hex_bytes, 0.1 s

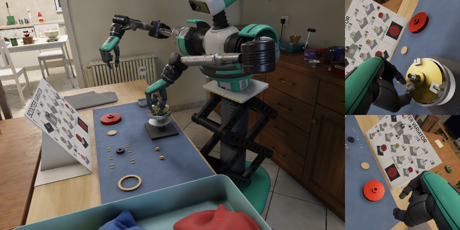R -309 310 1263, 0 100 0, -60 0 -80, 11, tips 15 28 125, 15 65 126, 7 43 74, -10 40 66, -21 40 59. L -96 442 997, -3 98 -19, 98 -1 -20, 11, tips 15 -28 124, 15 -64 125, 6 -45 63, -10 -43 56, -22 -42 51. Base. Camera 572, -3 43 90, 100 6 0

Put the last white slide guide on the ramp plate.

800800800800800800E1A8008008008008008008008008008008008008008008007FE7FF7F5800800800E1F800800800800800800800800800800800800800800800800800800
